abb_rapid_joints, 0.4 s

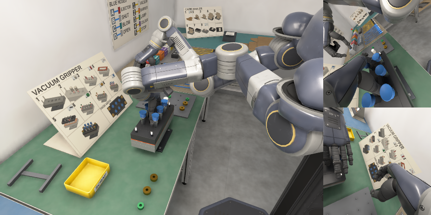R joints -14 64 39 72 -4 -106 -59, 613 -176 994, 0 0 -100, 71 71 0, 32, tips 15 23 124, 24 70 125, 7 70 126, -10 40 66, -21 39 60. L joints -53 89 99 81 -55 -97 -110, 494 -12 926, -3 -4 -100, -13 99 -3, 96, tips 26 7 124, 21 -90 125, 5 -153 102, -18 -145 98, -38 -123 85. Torso joints 557. Base. Camera 210 572 1411, 32 -75 -57, -92 -40 0
T_ROB_R: MoveAbsJ [-14.5,63.9,38.5,71.7,-3.9,-106.5,-58.8], vmax, fine, tool0;
T_ROB_R: g_MoveTo 32.4;
T_ROB_R: Set_thumb [15.3,22.9,124.3];
T_ROB_R: Set_index [23.7,70.3,125.0];
T_ROB_R: Set_middle [6.8,70.4,125.6];
T_ROB_R: Set_ring [-10.0,40.0,65.9];
T_ROB_R: Set_little [-21.2,38.9,59.9];
T_ROB_L: MoveAbsJ [-53.4,89.5,99.1,80.6,-55.2,-96.6,-110.1], vmax, fine, tool0;
T_ROB_L: g_MoveTo 96.0;
T_ROB_L: Set_thumb [26.4,7.2,124.3];
T_ROB_L: Set_index [21.3,-90.4,125.1];
T_ROB_L: Set_middle [4.7,-153.3,101.6];
T_ROB_L: Set_ring [-17.9,-145.1,97.7];
T_ROB_L: Set_little [-38.3,-123.3,85.1];
Set_torso [556.8];
Set_base [0.0,0.0,0.0];

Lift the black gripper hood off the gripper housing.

T_ROB_R: MoveAbsJ [-14.5,63.9,38.5,71.8,-3.9,-106.5,-58.8], vmax, fine, tool0;
T_ROB_R: g_MoveTo 32.3;
T_ROB_R: Set_thumb [14.6,23.7,124.3];
T_ROB_R: Set_middle [6.8,70.5,125.6];
T_ROB_R: Set_ring [-10.0,40.1,65.5];
T_ROB_R: Set_little [-21.1,38.8,59.9];
T_ROB_L: MoveAbsJ [-53.5,89.5,99.1,80.8,-55.0,-96.5,-110.1], vmax, fine, tool0;
T_ROB_L: Set_thumb [29.2,22.7,117.9];
T_ROB_L: Set_middle [4.7,-152.7,101.9];
T_ROB_L: Set_ring [-18.0,-145.0,97.7];
T_ROB_L: Set_little [-38.1,-122.8,85.3];
Set_base [0.0,-0.1,0.0];
